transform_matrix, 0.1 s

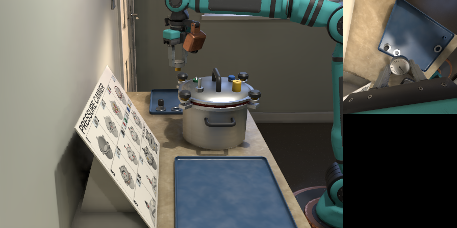R 667 -239 1052, 0 -1 -100, -81 -59 0, 51. Camera 820 1115 1439, -9 -91 -40, -100 9 0
matrix: 0.591 -0.806 -0.001 0.667 -0.806 -0.591 -0.006 -0.239 0.004 0.004 -1.000 1.052; gripper: 0.051

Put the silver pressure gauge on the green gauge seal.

matrix: 0.592 -0.806 0.000 0.652 -0.806 -0.592 0.000 -0.173 0.000 0.000 -1.000 1.088; gripper: 0.041
